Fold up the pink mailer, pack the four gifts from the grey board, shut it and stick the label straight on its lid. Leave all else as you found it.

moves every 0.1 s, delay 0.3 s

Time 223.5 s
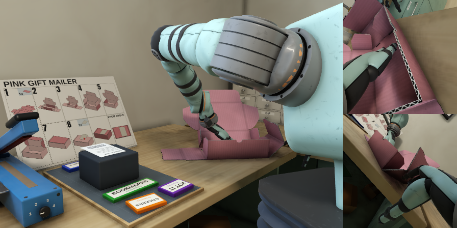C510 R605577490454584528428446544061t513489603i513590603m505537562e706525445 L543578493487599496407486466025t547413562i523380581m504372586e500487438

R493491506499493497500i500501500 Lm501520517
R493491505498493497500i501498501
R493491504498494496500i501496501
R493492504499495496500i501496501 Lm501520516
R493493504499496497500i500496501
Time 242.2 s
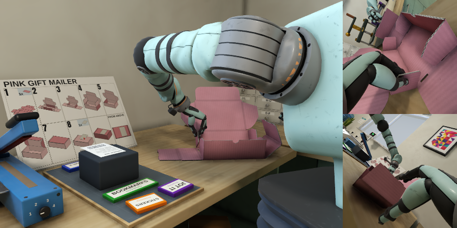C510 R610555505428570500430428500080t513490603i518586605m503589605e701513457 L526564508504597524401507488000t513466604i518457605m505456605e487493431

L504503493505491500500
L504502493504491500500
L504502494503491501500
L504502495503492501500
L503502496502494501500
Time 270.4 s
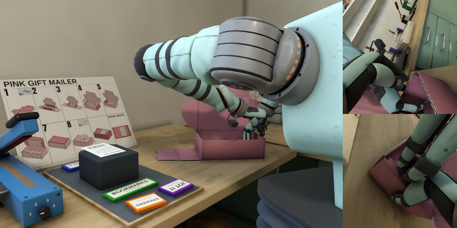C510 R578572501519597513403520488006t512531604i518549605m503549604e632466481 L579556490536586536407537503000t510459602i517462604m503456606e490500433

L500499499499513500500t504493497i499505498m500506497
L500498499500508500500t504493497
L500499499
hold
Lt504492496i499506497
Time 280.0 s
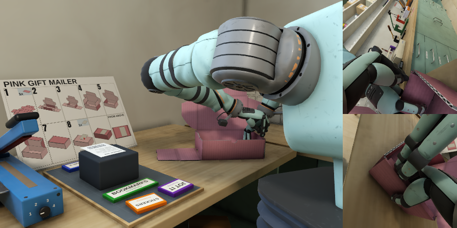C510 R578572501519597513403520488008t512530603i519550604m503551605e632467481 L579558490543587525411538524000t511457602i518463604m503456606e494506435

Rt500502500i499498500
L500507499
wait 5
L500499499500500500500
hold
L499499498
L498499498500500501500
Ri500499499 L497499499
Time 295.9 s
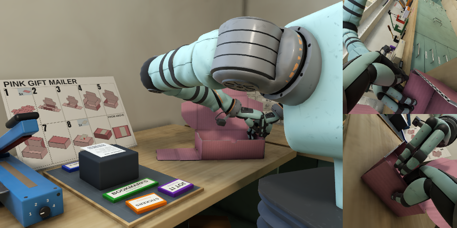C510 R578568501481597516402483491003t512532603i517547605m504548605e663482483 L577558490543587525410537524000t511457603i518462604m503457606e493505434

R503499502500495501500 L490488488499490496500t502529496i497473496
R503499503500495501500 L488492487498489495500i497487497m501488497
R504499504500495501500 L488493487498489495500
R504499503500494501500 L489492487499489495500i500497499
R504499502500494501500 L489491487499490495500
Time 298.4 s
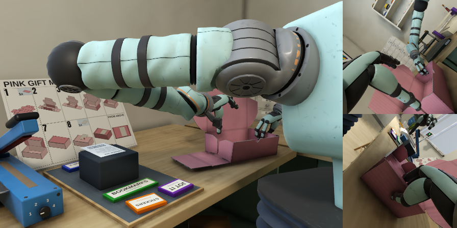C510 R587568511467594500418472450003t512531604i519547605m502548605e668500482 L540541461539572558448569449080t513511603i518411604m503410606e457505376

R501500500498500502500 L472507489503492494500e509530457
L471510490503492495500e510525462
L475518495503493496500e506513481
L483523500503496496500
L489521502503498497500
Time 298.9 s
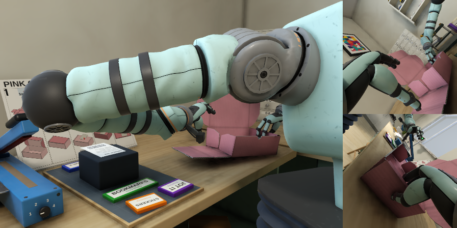C510 R588568511461592496420464451003t512531604i519547605m502548605e669502482 L524545455537565566464576445080t513511603i518411604m503410606e460517353

L494515502502499498500e499500510
L497512502501499498500e494487520
L497512502501499498500e490473535
L494508501500498500500e492473531
R501500499 L495502500e497486514
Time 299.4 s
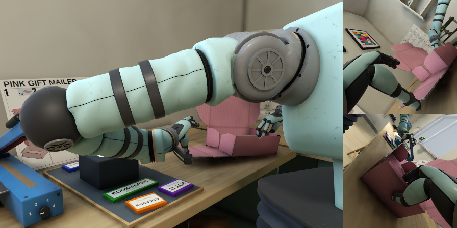C510 R588568511461592497420464451003t512531604i519547605m502548605e669502482 L516556455537559571472581448080t513511603i518411604m503410606e459516357

Ri497481490m503488494
hold
hold
Rm499489495 L500499500
L500501503499498501500
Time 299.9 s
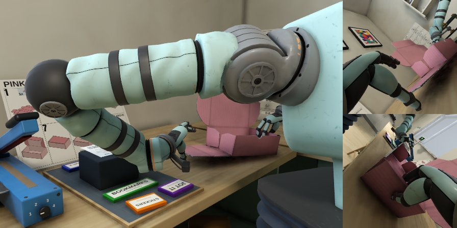C510 R588568511461592497420464451003t512531604i519547605m504548605e669502482 L514559456536559572474581448080t513511603i518411604m503410606e457509364

L500504507498496503500e502511499
L500506509496494504500e503518496
L500509509494493504500e505522494
Rt504526487m501488494 L501509508492494504500e507525491
L504506504491497503500e509527487
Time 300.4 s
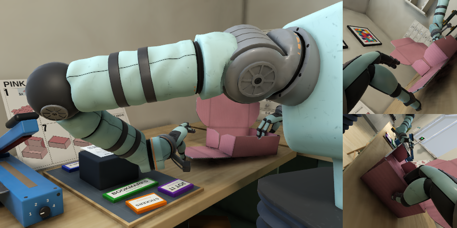C510 R588568511461592497420464451003t512532604i518547605m504548605e669502482 L514560458531562572473579445080t513511603i518411604m503410606e458513364

L506503499493501501500e510529484
L506495496496504500500e512529480
L505487493500505498500e514527478
L502480491505505496500e516523477
L498476491509505496500
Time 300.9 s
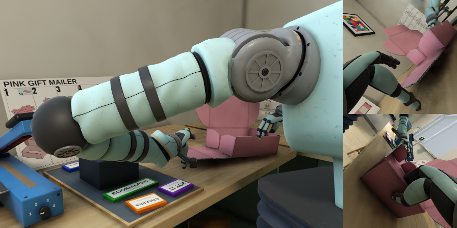C510 R588568511461592497420464452003t512532604i518547605m505548605e669502482 L515565461525573564473569433080t513511603i518411604m503410606e463528356

L495476491510503496500
L493480493509501497500e512513485
L495486495507500498500e507508491
L498493498504500499500
hold
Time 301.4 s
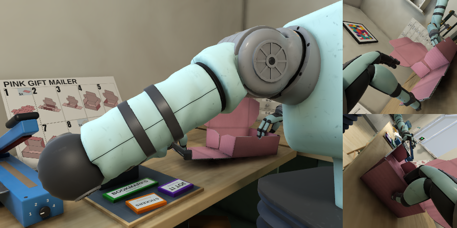C510 R588568511461592497420464451003t512532604i518547605m505548605e669502482 L515553456536563569473578443080t513511603i518411604m503410606e470537344

hold
hold
L502505503
L503512506499501500500
Rt505526487m499488493 L503514506499502500500
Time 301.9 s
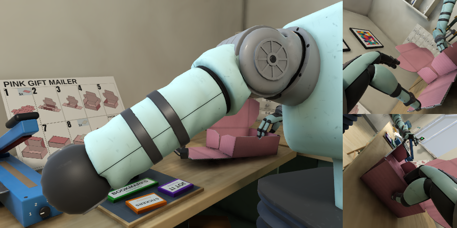C510 R588568511461592497420464452003t512532604i518547605m505548605e669502482 L514551456536559572474581447080t513511603i518411604m503410606e471538343

L502515506499502500500
L502515505499502499500
L503512505
L506508508499501500500
L509504510
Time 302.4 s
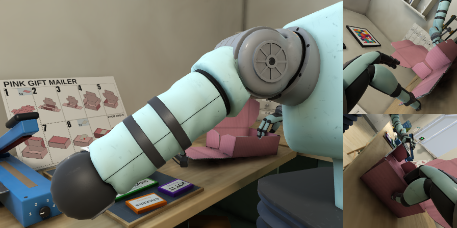C510 R588568511461592497420464451003t513532604i518547605m506548605e669502482 L515559459539559570473580447080t513511603i518411604m503410606e473543347

L509503511499501500500
L509502512
L509501512500501501500
L510501512500502501500
L510502511
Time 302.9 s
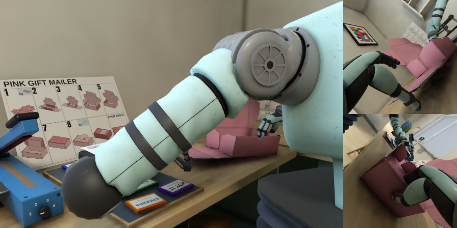C510 R588568511461592497420464451003t513532604i518547605m506548605e669502482 L519563465541560569472580447080t513511603i518411604m503410606e474546354

L509503511500501500500
R500500499500500501500 L506501507t500498501
hold
hold
hold
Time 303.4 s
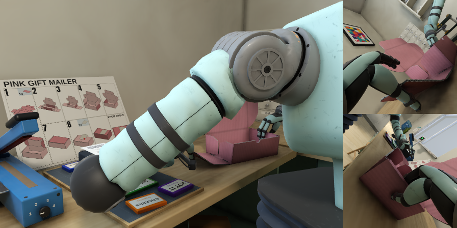C510 R588568511461592497420464451004t513532604i518548605m506548605e669502482 L523564471542560568470580448080t512512603i518411604m503410606e474547361

R501492499t503514495i499490496m499494497 L499498498
R503485500t499500500i500499500m500499500 L498496497t501499501
R505482500t500499500i500501500m500501500 L499496497
R505481499500501500500t500499500i500501500m501501500
R501482498500505497500t500499499i500502499m500502499
R497484497501509494500t500499499i500503499m500503499
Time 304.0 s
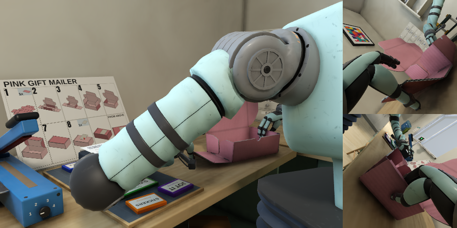C510 R589564512461592497420464452006t512530604i518549605m505549606e671499481 L522564470542561568470580447080t512511603i518411604m503410606e473546361

R495486496501510492500t500493500i500508500m500508500 Lt501500500
R494486496501510492500t501493500m499507501
R491491495501512494500t501494500m498505501
R487496493500513495500t501497500m498502500
R486498491499513496500
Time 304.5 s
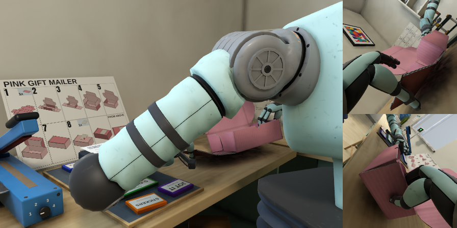C510 R589556511470595503411473463019t512523604i518554605m506555605e673489480 L522564470542560568470580447080t513510603i518411604m503410606e473547360

R486498491499514496500t502503499
R487498491499514496500t502505499
R487499491499513496500t502506499 Lt500499500
R486499491499513496500t502507500
R485500491498514496500t504509500 Lt500500499
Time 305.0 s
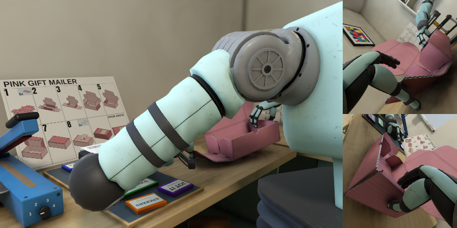C510 R582555508481598508402482487030t512515604i518557605m504558605e668479480 L522564470542560568470580447080t513511603i518411604m503410606e473546360

R485505491498514496500t504509500 Lt501501499
R484510492499514496500t504508499 Lt501502498
R483512492499515497500 Lt501503499
R484513492499514497500t505508499 Lt502501500
R490515494499512497500t507510499
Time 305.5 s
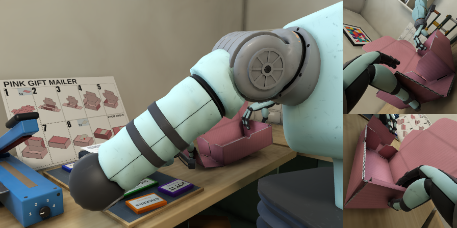C510 R575557504490599509402489514027t511518605i518557605m504558605e649464480 L522564470542560568470580447080t512513601i518411604m503410606e473546360

R495517496498509498500t509511499
R497519496498508498500t511513499e482511503 Lt507492505
R497518496498508498500t513514499e485512503 Lt508490505
R497511496t514515498 Lt509489505
Rt515514498 Lt511491504
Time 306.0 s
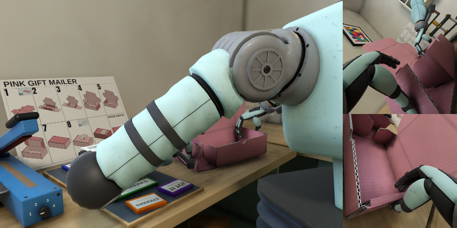C510 R570566502497600507407495535029t506516604i518557605m504558605e632463479 L522563470541561567469579447080t507525596i518411604m503410606e472545360

Rt516515498 Lt512491504
Rt517515498 Lt512491504
Rt518516497 Lt513490505
Rt519516497 Lt514490505
R497502497t520512497i500505500m500504500 Lt515490505
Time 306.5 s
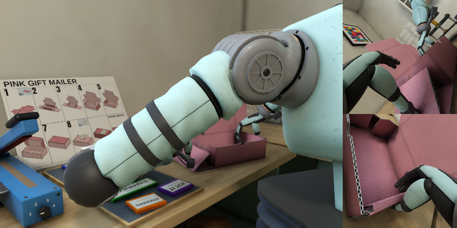C510 R570569501499600506409497540027t507518604i518557605m504558605e631465480 L522563469541562567468578446080t507520598i518411604m503410606e471545361

R501501499501499501500t520505498i500510500m500510500
R505501501501497501500t520498498i500515500m500514500 Lt515487506
R507501501501496501500t518495499m500513500 Lt514486506
R508501502501496501500t514495499m500507500 Lt512484506
R509501502500497501500t509496499 Lt509483506
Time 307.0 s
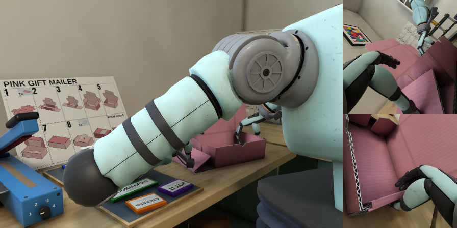C510 R571569502499600507408496539033t514519604i518564605m504564605e634466481 L521564470541562567468578447080t511522598i518411604m503410606e471545361

R509501503501497501500t506497499 Lt507484506
R509501503501496502500t503498500 Lt504485505
R510500503501496501500t500499500 Lt502487504
R512500504t499500500
R512500505t497500500 Lt499494501
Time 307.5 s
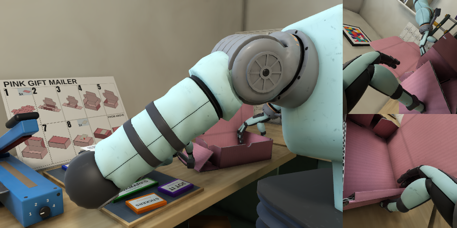C510 R575569504496600509405494532053t525507604i518573605m504573605e643469482 L522563470542561567469579447080t520513602i518411604m503410606e472546361

R511499505t496500501 Lt497497500
R511499505t492500501 Lt495502499
R512499505t491500501 Lt494507498
R512499505 Lt495508498
R511499505t496500500
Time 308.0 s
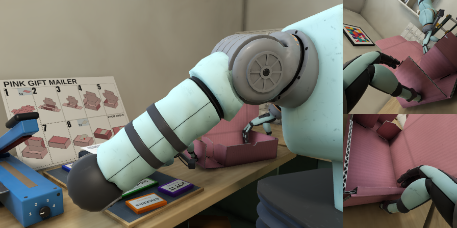C510 R581570507496599509405493529055t522506604i518573605m504573605e650471482 L522564470542560568470580447079t519502605i518411604m503410606e473547361

R509497503m500499500
R504491500
R498485497
R496479498
R498475499
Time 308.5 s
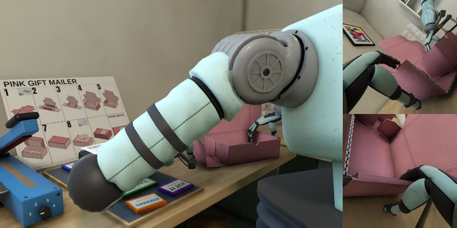C510 R586569510496599509405493529054t513506605i518573605m504573605e655471482 L522564470542560568470580447080t513510603i518411604m503410606e473547361

R499472498
R500474498
R501485499
hold
hold
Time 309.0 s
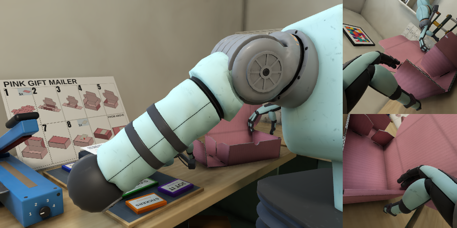C510 R585557509496599509405493529054t513506605i518573605m504573605e655460477 L522564470542560568470580447080t513510603i518411604m503410606e473547361

R500498499
hold
R498498496500499501500t499503500i500496500m500496500 L501498499499501501500t500491501i500504501m500504500
R489498490500497501500t499508500i500490500m500490500 L501497500496504505500t500486501i500509501m500510500
R481499485500494500500t500511500i500487500m500488500 L501497501494507509500t500484501i500512501m500512500
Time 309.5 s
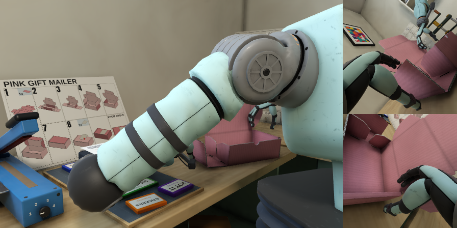C510 R585555509496599509405493529054t513506605i518573605m504573605e655459477 L522564470542560568470580447080t513510603i518411604m503410606e473547361

R478500483500493500500t500510500i500488500m500488500 L500498502493508510500t500487500i500512500m500511500
R479502483500494500500t500510500i500495500m500494500 L500498501492508510500t500488500i500511500m500511500
R484507487499494499500t500504500i500496500m500496500 L501497501492509510500t500493500i500511500m500512500
R488511490499495499500t500504500 L501496501492509510500t500495500i500501500m500501500
R489513490499496500500t500503499i500496499m500497499 L501497501492508510500t500487498i500506499m500503499
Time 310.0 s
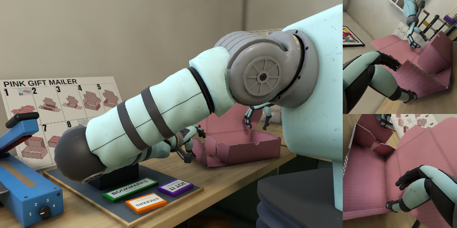C510 R576555503495599509402493521031t513516605i518560605m504560606e648459478 L523564471540572557455570444057t513493604i518425606m503423606e462530371

R490514491499496500500t500501500i500499500m499500500 L500497501492508510500t500499500i500503500m500504500
R494518494t500501500m499500500 L500497501492509511500t500495499i500506499m500505499
R498523496 L501497502492508511500t500505501i500501500m500504500
R500527497 L502497502492508510500
R500525498 L502497502492509510500
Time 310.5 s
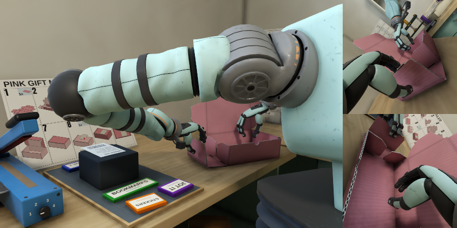C510 R569563497496600506401495512022t513521605i518556605m503557605e641466481 L522564471533586540435551444037t513483604i518434605m503432605e458507385

R501514498 L502497502492509510500
L502497502492508511500
L502497502492508511500
L501497501493507509500
L501498501496504505500
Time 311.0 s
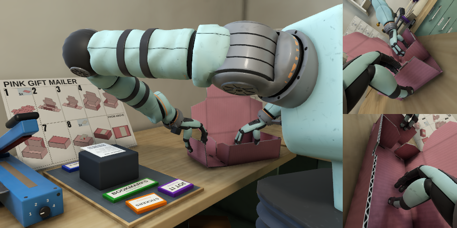C510 R569575497496600506401495512023t513522605i518557605m503557605e640475484 L522564472520595522418529450039t513486605i518435605m503434605e463489400

L501498500499501502500
hold
R500498499
hold
hold
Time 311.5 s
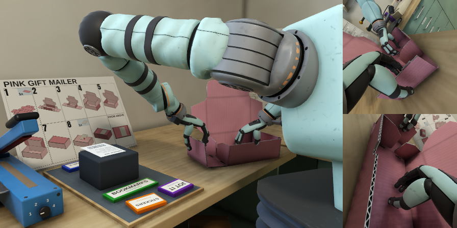C510 R569574496495600506401495512023t513522605i518557605m503557605e640475484 L522563473511599513412516455039t513486605i518435605m503434605e466484405

R502498499
hold
hold
hold
R501500499
R501503499
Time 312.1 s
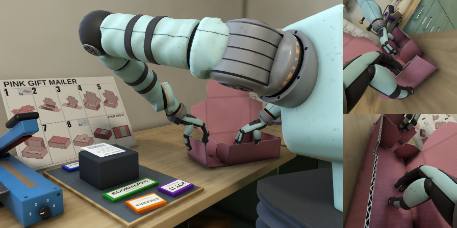C510 R569574496495600506401495512023t513522605i518557605m503557605e640475484 L522563472511599513412516455039t513486605i518435605m503434605e466484405

R500505500
R500505500
R501506499
hold
R501505500
hold
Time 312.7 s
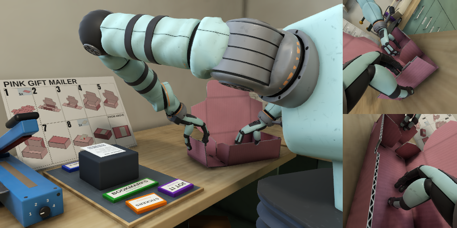C510 R569575496496600507401495512023t513521605i518557605m503557605e640476484 L522563472511598513412516455039t513486605i518435605m503434605e466484405

hold
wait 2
L501499500t500496500i500504500m500504500
L501500500t500495500i500505500m500505500
hold
Lt500495500i500504500m500505500
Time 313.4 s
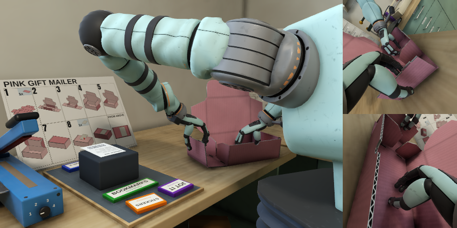C510 R569575496496600506401495512023t513522604i518557605m503557605e639476484 L522563472511598513412516455038t513486605i518435605m503435605e466484405

Lt500496500i500504500m500505500
Lt500496500i500504500m500505500
Lt500495500i500504500m500505500
Lt499495500i500504500m500505500
Lt499495500i500504500m500505500
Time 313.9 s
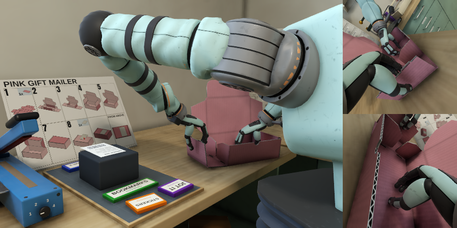C510 R569575496496600506401495512023t513522604i518557605m503557605e639476484 L522564472511599513412516455024t513479605i518442605m503443605e466484405

Lt500495500i500504500m500505500
Lt500495500i500504500m500505500
Lt500495500i500504500m500505500
Lt500495500i500504500m500505500
Lt500495500i500505500m500505500
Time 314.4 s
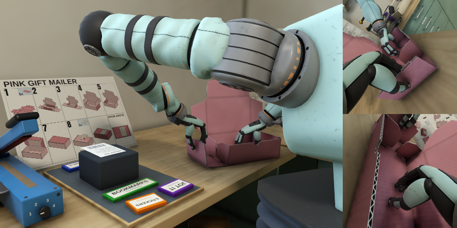C510 R569575496496600506401495512023t513522604i518557605m503557605e639476484 L522564472511599513412516455011t513472605i518448605m503450605e466484405

Lt500494500i500505500m500505500
Lt500499500i500505500m500502500
L503497500500499501500i500505500m500500499
L505494499499498502500t500494498i500502499m500503498e503494502
L507492499499498502500t501488496i499503498m500504498e504491503
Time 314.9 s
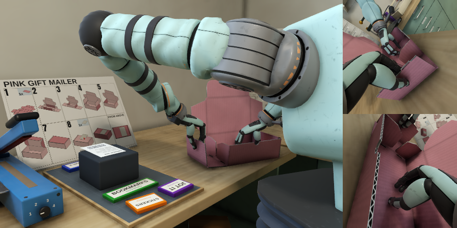C510 R569575496496600506401495512023t513522604i518557605m503557605e639476484 L522563472511598513412516455001t513468606i518454605m503455606e466484405

L509493498499498502500t502484494i499505497m500506498
L510494497498498502500i499506497
L510493499498497502500
L511493498498497503500t503487496m501507497
Rt499500500 L511492497498497503500
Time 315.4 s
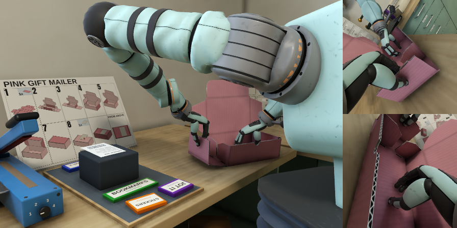C510 R569575496496600506401495512023t513521604i518557605m503557605e639476484 L526561472507599512413512451000t511466604i517456605m503455606e469478408

L511492498498497503500
Rt497500500 L511493499498496504500
L512493500498496504500
L512493501497497504500
Rt496501500 L512494501497497504500
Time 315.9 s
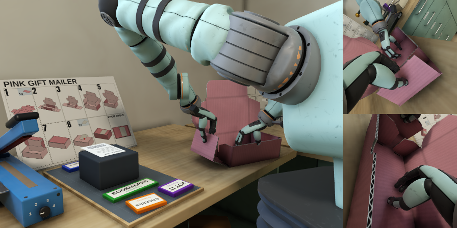C510 R569575496496600506401496512023t515521604i518557605m503557605e639475484 L531558471500600508416505446000t511466605i517455605m503455606e477466414

L512495501497497504500
Rt495502500 L512496502497498504500
L511496503498498504500
L510496504498498504500t505486495m501507496
L510497505497499504500
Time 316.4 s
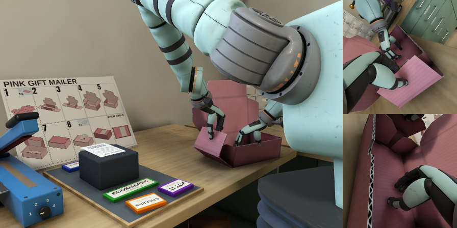C510 R569575496496600506401496512024t514520604i518557605m503557605e639475484 L536555471492600503419495441000t511467605i517455605m503455606e491455420

Rt495503500 L510498505497500504500
L511498505497500504500
L511499505496500504500
L511500505496501504500
Rt495503499 L511500506497501503500
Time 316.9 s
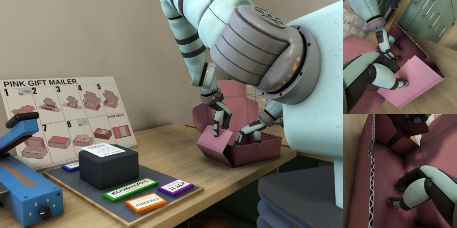C510 R569575496496600506401496512024t513521605i518557605m503557605e639475484 L540554474484599497421485440000t511468605i517455605m504455606e503450425

L511500506497500503500
L510501506497500504500t507484495
Rt495503499 L510502507497500504500
L511502508497500503500
Rt495503500 L511503507497500503500
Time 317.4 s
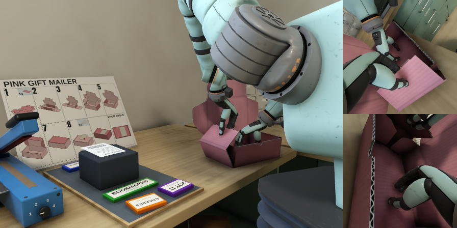C510 R569575496496600506401496513023t513521604i518557605m503557605e639476484 L545554476475596490423474442001t511468605i517454605m504455606e513449429

L507503505
Rt495503500
L501502501500500499500
hold
Rt495502499 Lt507483494i500507498
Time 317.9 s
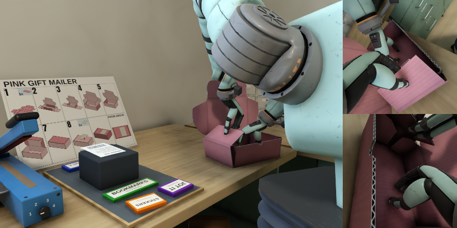C510 R570575496496600506401495513022t513522605i518557605m503557605e639476484 L549554479469594486425467443002t511469605i517453605m504456606e521450432

hold
hold
hold
L490499497504504492500t507485495m500505497
L481497494508506486500t503493498i499504499m500502499
L480499492509504484500t499500500i500499500m500499500
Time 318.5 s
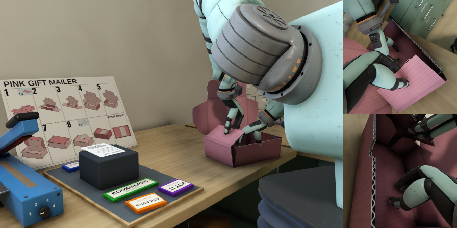C510 R569575496496600506401495513023t513522604i518557605m503557605e639476484 L549554479469594485425466443002t511469605i518452606m504455606e521450432

R499505500 L483502491509502484500t499501500m500499500
Rt499500501 L486502491510501484500t499502500i500499500m500498500
Rt500500501 L486502492510500484500t500502500i500498500m500498500
L486503492509499485500t500503499i500497499m500496499
Rt501499501 L486504491509498485500t500507499i500491499m500491500
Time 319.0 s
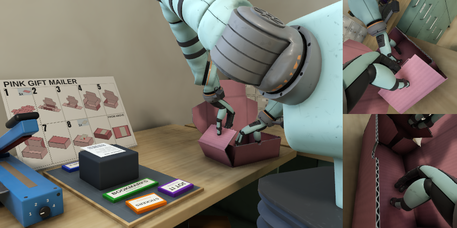C510 R569575496496600506401495512021t509523604i518557605m503557605e639476484 L541554476491600501417493445006t512471606i518450606m504454606e491458423

Rt502498501 L489505492510498485500t501513498i500487499m500488499
L491505494510498485500t501516499i499484500m500487500
Rt503498501 L494505496510498486500t501517500i499483500m500486500
L495505497511497486500t500517500i500483500m500483500
Rt504498501 L496504498511497485500t500517500i500483500m500481500
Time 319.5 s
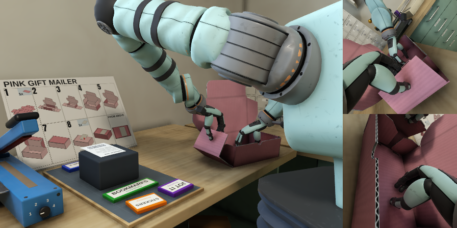C510 R569575496496600507401495512021t510523604i518557605m503557605e639476484 L536556472519596519421526445026t512480604i518440605m504444605e467482405

L497503499511498485500t500516500i500484499m500478500
Rt505497501 L499503500512498485500t500513499
L499504500512499485500e512573467
Rt505497500 L499505501512499485500m500496499
Rt506497500 L500505501511499486500
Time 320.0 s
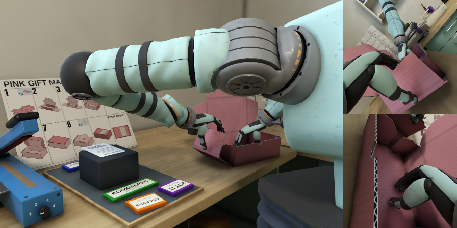C510 R569575496496600507401495512022t510523605i518557605m503557605e639476484 L535558471542583538434556450078t512506604i518414605m504417606e461516386

R501505499499500501500 L500502501507499492500
Rt506497501 L500500500503499497500
Rt507498501 L500500500
hold
R502505498
